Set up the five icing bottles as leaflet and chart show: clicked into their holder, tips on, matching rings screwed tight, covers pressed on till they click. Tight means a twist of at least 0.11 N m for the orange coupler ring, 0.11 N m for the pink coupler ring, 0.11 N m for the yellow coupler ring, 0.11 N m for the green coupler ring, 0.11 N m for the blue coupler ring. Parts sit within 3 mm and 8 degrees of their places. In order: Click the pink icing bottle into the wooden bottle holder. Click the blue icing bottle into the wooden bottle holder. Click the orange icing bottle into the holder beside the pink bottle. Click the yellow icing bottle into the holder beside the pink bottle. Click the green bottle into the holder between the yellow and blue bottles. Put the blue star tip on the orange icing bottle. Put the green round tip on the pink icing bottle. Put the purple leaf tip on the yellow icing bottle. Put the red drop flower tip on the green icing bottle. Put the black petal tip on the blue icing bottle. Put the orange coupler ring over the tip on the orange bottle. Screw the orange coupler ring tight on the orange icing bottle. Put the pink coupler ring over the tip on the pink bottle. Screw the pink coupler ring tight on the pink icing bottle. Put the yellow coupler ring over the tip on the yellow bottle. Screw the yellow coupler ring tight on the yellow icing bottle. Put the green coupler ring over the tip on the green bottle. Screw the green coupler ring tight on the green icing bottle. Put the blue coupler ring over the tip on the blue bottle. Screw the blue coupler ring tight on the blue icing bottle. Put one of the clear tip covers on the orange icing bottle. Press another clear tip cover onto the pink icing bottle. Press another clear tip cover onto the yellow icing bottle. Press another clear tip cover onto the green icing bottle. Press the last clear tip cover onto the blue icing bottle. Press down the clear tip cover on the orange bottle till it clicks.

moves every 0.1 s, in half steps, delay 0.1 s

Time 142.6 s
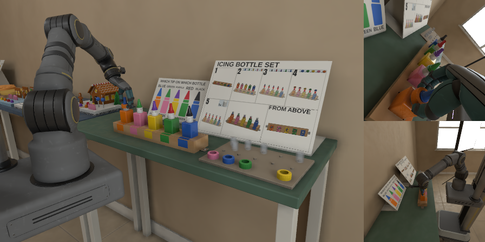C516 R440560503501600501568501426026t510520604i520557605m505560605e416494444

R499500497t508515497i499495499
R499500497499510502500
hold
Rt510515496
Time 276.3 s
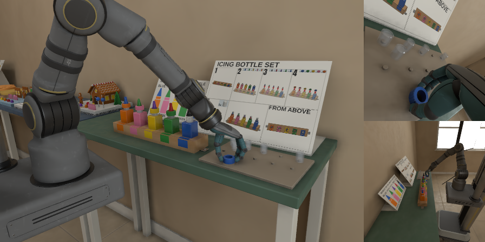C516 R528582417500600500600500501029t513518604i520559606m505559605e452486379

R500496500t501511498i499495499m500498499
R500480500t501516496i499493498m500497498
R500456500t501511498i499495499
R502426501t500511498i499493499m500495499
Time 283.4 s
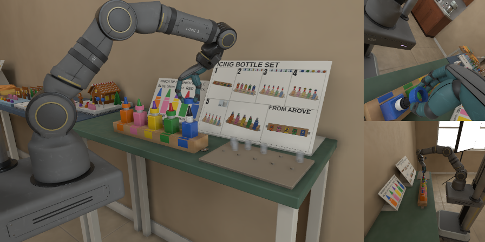C516 R502547453500600500404500527026t513520604i520558605m505558605e459490415

hold
hold
R502504501498496499500
R502512501498492499500
R501524503500484500500
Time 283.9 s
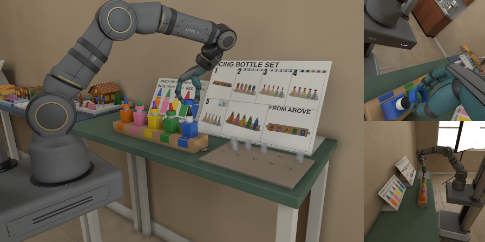C516 R502548453500600500403500526026t513520604i520558605m505558605e459490415

R502534501500478500500
R500538500500474500500
R500536500500470500500
R500528500500468500500
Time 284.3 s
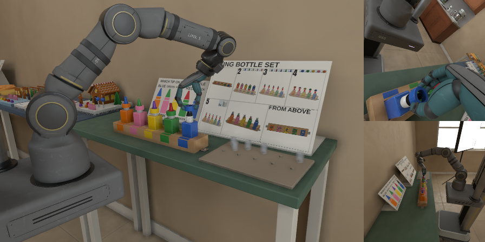C516 R502553454500600500401500513026t513520604i520558605m505558605e460492417

R500520500500468500500
R500512500500470500500
R500508500500478500500
R500506500500504500500
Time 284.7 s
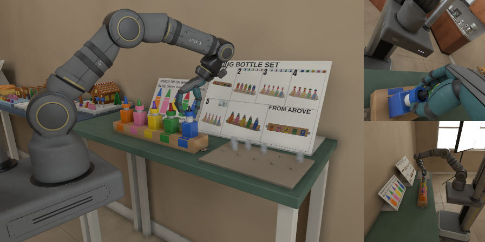C516 R502557454500600500400500495026t513520604i520558605m505558605e462494419

R501504498498538499500
R501504498498580499500
R501504498500610500500t503515496m500492497
R501504498502626501500
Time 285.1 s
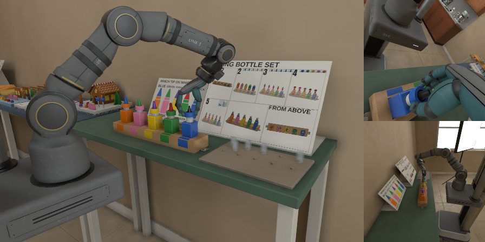C516 R502558454501600499402501520026t513520604i520558605m505558605e461493418

R501502498503632499500
R501502498501634498500
R501502498500634500500
R501500498500634500500
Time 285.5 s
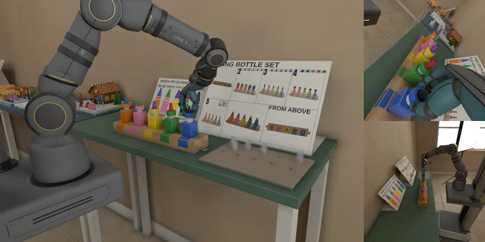C516 R502558454501600499445501583026t514520604i520558605m506558605e452484410

R500500500502632501500
R498502499501632498500
R498502499501630498500t500516496m500494498
R498502499500614500500
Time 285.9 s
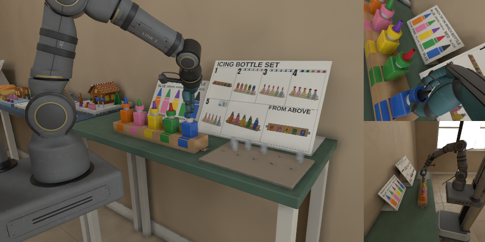C516 R502558453500600499511501599026t514520604i520558605m506558605e436477404

R498502499500596500500
R500502500498582499500
R499502502498574499500
R501502503498570499500
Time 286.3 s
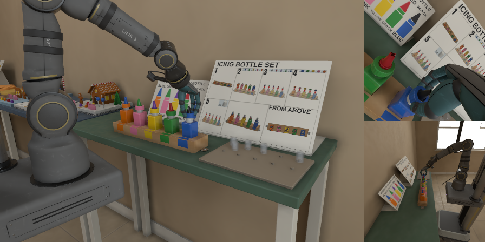C516 R502558453499600500572501570026t513520604i521558605m506558605e425475400

R501502503500568500500
R501502503498568499500
R501502503498576499500
R502502501498588499500
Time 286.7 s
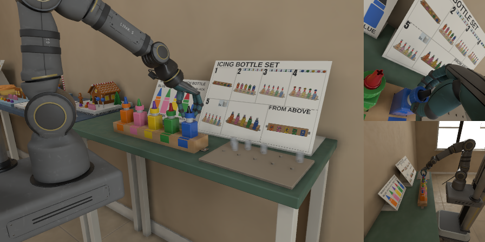C516 R501558453499600500594501535026t512521604i521558605m506559605e422474401

R502502501498602499500
R503502502497616498500t504515496i498491498
R503502502497626498500
R503502502497632498500
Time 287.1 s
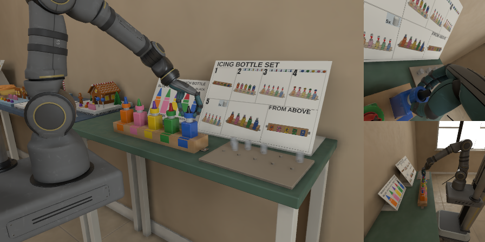C516 R501558453499600501597501475026t513520604i520558605m506559605e427475404

R502502501498634499500
R502502501497634501500
R502502501497634501500
R502502501497634501500
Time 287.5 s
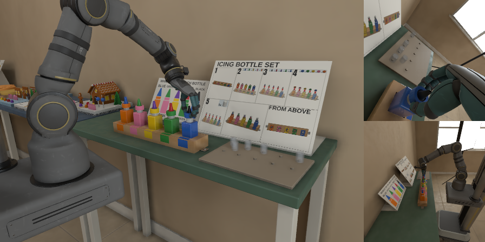C516 R502558453501600501550501414026t514520604i520559606m506559605e442480414

R502502501499628502500
R502502501499610502500
R502500501499584502500t501511498i499493499m500495499e546540518
R502500501499550502500t500503500i500498500m500499500
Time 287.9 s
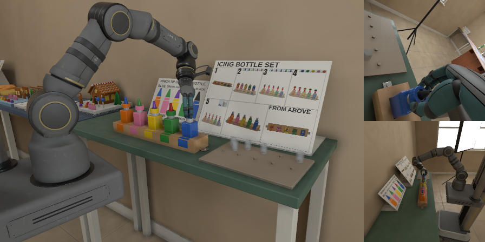C516 R502559454501600500481501402026t514520604i520559606m506558605e454489422

R502500501499522502500t500499500i500501500m500501500
R502500501t500499500i500501500m500501500
Rt500498500i499502500m500502500
Rt500498500i499502500m500502500
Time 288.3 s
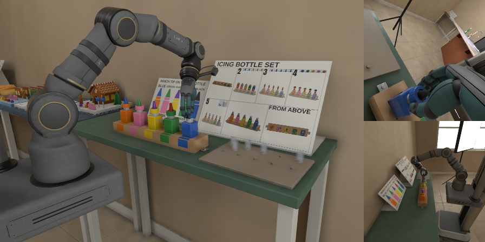C516 R502559454501600500466500406030t514519605i521561606m506560605e457492423

Rt500494500i499507500m500506500
Ri500507499m500506500
Ri500504499m500504500
Rt499498500
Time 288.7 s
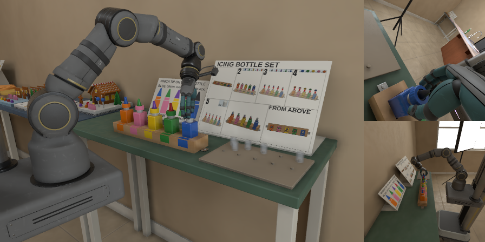C516 R502559454500600500466500406041t513514605i520567605m506566605e458492423

R501498498i500499500
R501498496
R502496494500490500500
R502496494500470500500
R501496498500440500500
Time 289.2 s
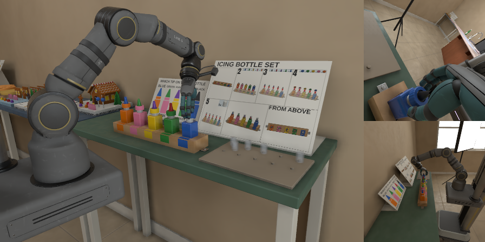C516 R502558453500600500469500405042t513512605i520567605m506567605e457492423

R500496500500406500500
R500496500500382500500
R500496500500370500500
R500496500500368500500
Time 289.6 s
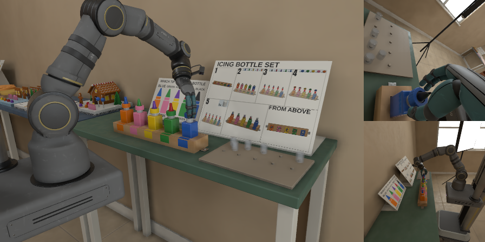C516 R502558453500600500523500403042t513512605i520567605m506567605e451486420

R500498500500368500500
R498498499500368500500
R498498499500366500500
R498498499500370500500
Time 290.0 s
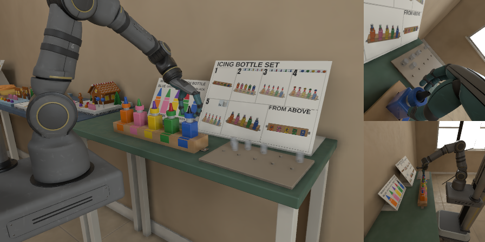C516 R502558453500600500585500448042t513512605i520567605m506567605e437478410

R500500500500378500500
R500500500502388501500
R503498499502404501500
R504496501503418499500
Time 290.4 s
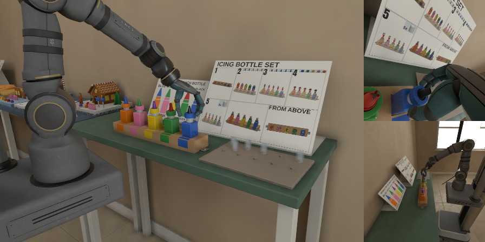C516 R501558453499600499598501518042t513512605i520567605m506567605e424475402

R504496501501426498500
R504500501501428498500
R504500498500426500500
R503500499500424500500
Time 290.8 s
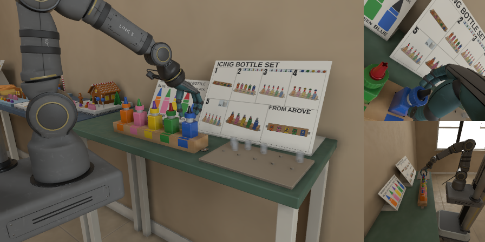C516 R501558453500600499581501558042t513512605i520567605m506567605e422474400

R503498502500420500500
R503498502503406499500
R503498502502390501500
R502498501502374501500
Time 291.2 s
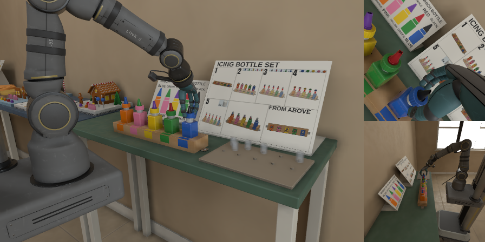C516 R501558453500600499544501590042t513512605i520567605m506567605e427475401

R502498501502368501500
R502500501502364501500
R501502498502364501500
R501502498499366502500
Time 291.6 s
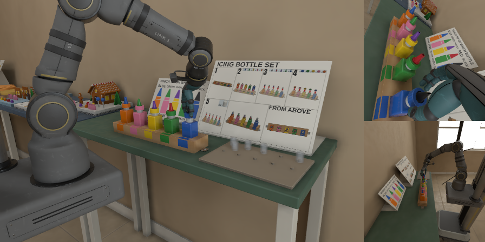C516 R502557453501600500468500595042t513512605i520567605m506567605e442479407

R500502500499366502500t500501500i500499500m500499500
R500502500499368502500t500505500i500495500m500495500
R500502500499368502500
R501500498499384502500t500505500i500495500m500495500
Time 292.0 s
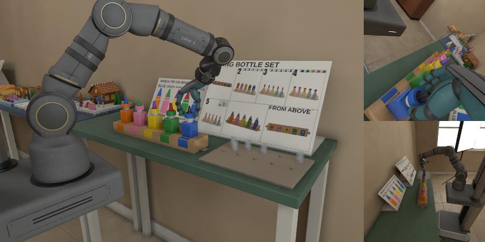C516 R502558453500600500414500552039t513513605i520565605m506565605e456488414

R502500501500404500500t500505500i500495500m500495500
R502502501500438500500i500495500m500495500
R500504500t500499500i500495500m500495500
R500506500498490499500t500504499i500499500m500499500
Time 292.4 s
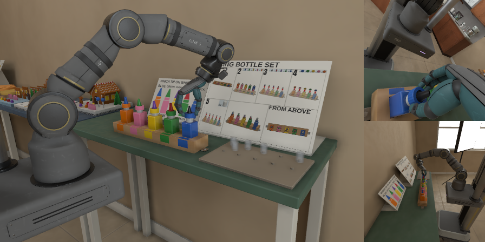C516 R502558453500600500400500491029t513518605i520559605m506559605e462495420

R501506498t500511498i499496499m500497499
R501506498500516500500t501518496i499494498m500495498
R501504498500538500500t501517496i499493498m499494498
R500502500500572500500t502517495i499492498m499493497
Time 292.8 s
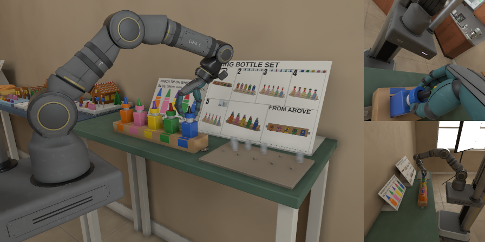C516 R502558453500600500400500493027t512519604i520558605m506558605e462495421

R500502500500602500500
R500502500500624500500m500493498
R500502500500634500500
R501502498500636500500
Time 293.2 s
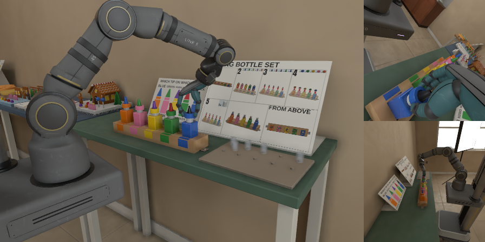C516 R502559453500600499413501549026t512520604i520558605m505558605e458490415

R501502498500636500500
R499502497503636499500
R499502497501636498500
R499502497501636498500
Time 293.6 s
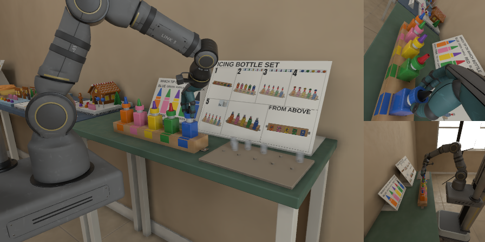C516 R502559453500600499465501594026t512520604i520558605m505558605e446481408

R498502499500636500500
R498502499502622501500
R498502499500604500500
R501502498500586500500
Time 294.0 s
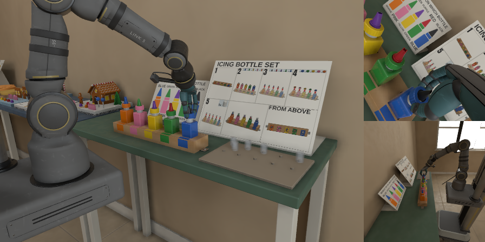C516 R502559453500600499548501588026t512520604i520558605m505558605e430475402

R500502500501578498500
R500502500501574498500
R500502500501570498500
R500502500500570500500
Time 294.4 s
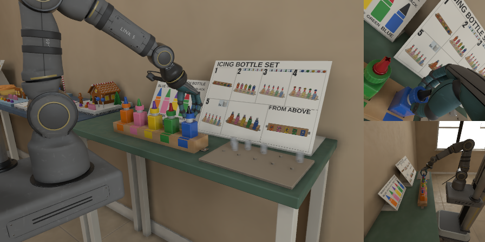C516 R501559453500600499582501557026t512520604i520559605m505558605e424475400

R500502500500572500500
R502504501500586500500
R502502501499598497500
R503502499499612497500t504516496i499491498
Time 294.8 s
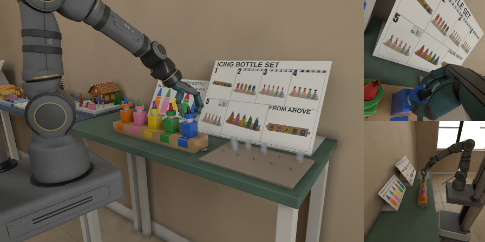C516 R501559453499600500599501516026t512520604i520559605m505558605e423475402

R503502499499624497500
R503502499499632497500
R502502501498634499500
R502502501498636499500
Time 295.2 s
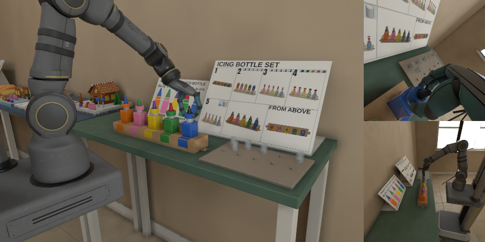C516 R502559453500600500585500447026t514520604i520559605m505558605e433476408

R503502499500636500500
R501502498500636500500
R501502498500634500500
R501502498497618501500t501516496
